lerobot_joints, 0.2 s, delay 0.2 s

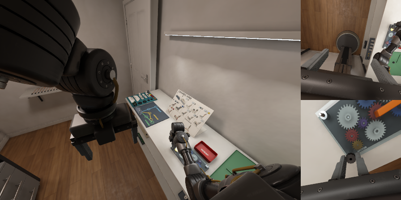R joints 13 4 14 92 4 -105 83, 478 -381 53, 0 0 -100, -98 21 0, 24. L joints 141 4 -93 119 -60 43 -144, 316 -1 537, 0 0 -100, 0 -100 0, 110. Torso joints 935. Base. Head -23 34. Camera 131 -34 799, 76 -32 -56, -39 -92 0
{"right_j1.pos": 12.9, "right_j2.pos": 4.5, "right_j3.pos": 14.3, "right_j4.pos": 91.6, "right_j5.pos": 4.0, "right_j6.pos": -105.4, "right_j7.pos": 83.3, "right_grip.pos": 22, "left_j1.pos": 141.2, "left_j2.pos": 3.6, "left_j3.pos": -93.3, "left_j4.pos": 119.1, "left_j5.pos": -59.6, "left_j6.pos": 43.4, "left_j7.pos": -143.6, "left_grip.pos": 100, "t1.pos": 935.0, "forward.pos": 0.0, "left.pos": 0.0, "turn_left.pos": 0.0, "pan.pos": -22.8, "tilt.pos": 34.4}

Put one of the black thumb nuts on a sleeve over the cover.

{"right_j1.pos": 12.8, "right_j2.pos": 4.5, "right_j3.pos": 14.5, "right_j4.pos": 91.4, "right_j5.pos": 4.0, "right_j6.pos": -105.2, "right_j7.pos": 83.2, "right_grip.pos": 36, "left_j1.pos": 141.3, "left_j2.pos": 3.5, "left_j3.pos": -93.3, "left_j4.pos": 119.0, "left_j5.pos": -59.6, "left_j6.pos": 43.4, "left_j7.pos": -143.7, "left_grip.pos": 100, "t1.pos": 934.9, "forward.pos": -0.1, "left.pos": 0.0, "turn_left.pos": 0.0, "pan.pos": -22.9, "tilt.pos": 34.4}
